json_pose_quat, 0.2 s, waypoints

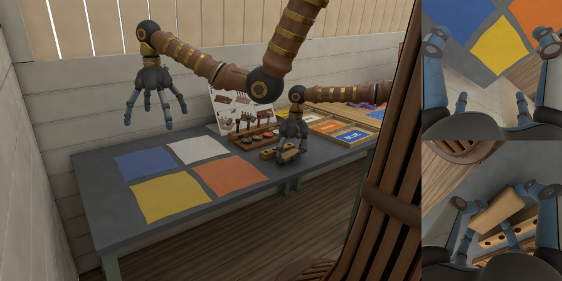R 415 -42 41, 1 0 -100, 99 14 1, 47, tips 0 -26 179, 73 1 179, -1 41 184, -75 1 179. L 558 526 298, 0 0 -100, 0 -100 0, 195, tips 0 110 179, 110 0 179, 0 -110 179, -110 0 179. Base. Camera -364 844 640, 78 -46 -42, -51 -86 -1
{"right": {"position": [0.415, -0.042, 0.041], "rotation": [0.004, 0.656, 0.755, 0.001], "gripper": 0.047, "thumb": [0.000, -0.026, 0.179], "index": [0.073, 0.001, 0.179], "middle": [-0.001, 0.041, 0.184], "ring": [-0.075, 0.001, 0.179]}, "left": {"position": [0.558, 0.526, 0.298], "rotation": [0.001, 1.000, 0.000, -0.001], "gripper": 0.195, "thumb": [0.000, 0.110, 0.179], "index": [0.110, 0.000, 0.179], "middle": [0.000, -0.110, 0.179], "ring": [-0.110, 0.000, 0.179]}, "base": [0.000, 0.000, 0.000]}

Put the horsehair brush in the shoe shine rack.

{"right": {"position": [0.415, -0.042, 0.057], "gripper": 0.033, "thumb": [0.000, -0.018, 0.176], "index": [0.067, 0.000, 0.179], "middle": [-0.001, 0.034, 0.183], "ring": [-0.068, 0.000, 0.179]}}
